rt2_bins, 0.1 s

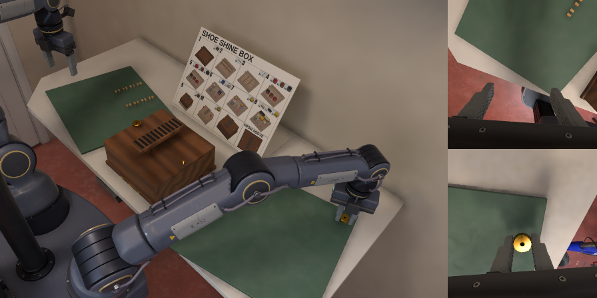R 611 -499 948, 1 0 -100, 37 -93 1, 24. L 356 406 1120, 0 0 -100, 26 -96 0, 80. Base. Camera -108 -627 1825, 55 44 -71, 66 -75 5

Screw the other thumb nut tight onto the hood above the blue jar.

0 124 137 140 128 128 147 254 128 128 128 128 128 128 69 128 128 128
